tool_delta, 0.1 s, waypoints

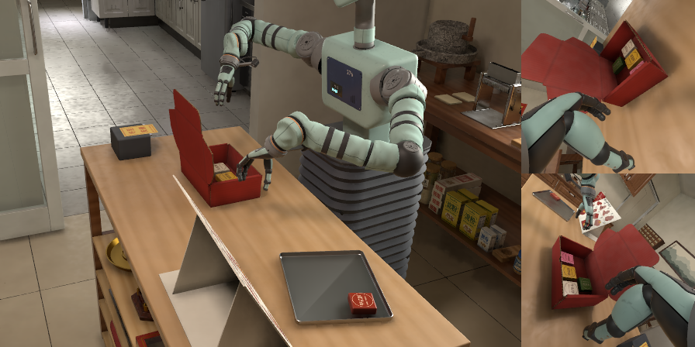R -87 680 1837, -5 98 -17, -31 -18 -93, 61, tips 13 3 105, 17 76 106, 3 77 105. L 18 753 1417, -15 97 -19, 79 0 -61, 66, tips 12 0 104, 18 -79 105, 3 -79 105. Base. Camera 877, 2 46 89, 100 -5 0

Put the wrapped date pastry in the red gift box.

R499500500500500500501t500500500i500500500m500499500 L478574506496500486501t500500500i500500500m500499500 B500500500
